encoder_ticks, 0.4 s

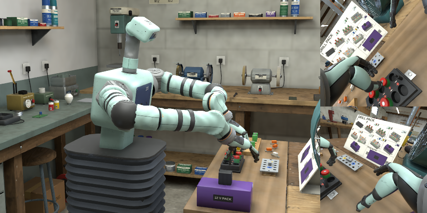R joints 64 77 -60 100 -95 43 -158, 559 -234 98, -9 50 -86, 99 17 0, 81, tips 13 -10 103, 18 89 104, 3 90 105. L joints 88 19 -70 88 79 -111 119, 525 -73 82, 1 4 -100, -100 1 -1, 22, tips 13 -22 104, 18 -56 105, 3 -57 105. Torso joints 230. Base. Camera 727 -1658 542, -31 93 -18, 95 31 0
2777,2930,1369,3184,969,2533,245,81,13,-10,103,18,89,104,3,90,105,3053,2264,1256,3053,2948,789,3406,22,13,-22,104,18,-56,105,3,-57,105,230,0,0,2048

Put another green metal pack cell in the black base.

2778,2929,1369,3184,968,2533,246,81,13,-10,103,18,89,104,3,90,105,3027,2381,1273,3179,2982,769,3414,26,13,-20,104,18,-59,106,3,-59,105,230,0,0,2048
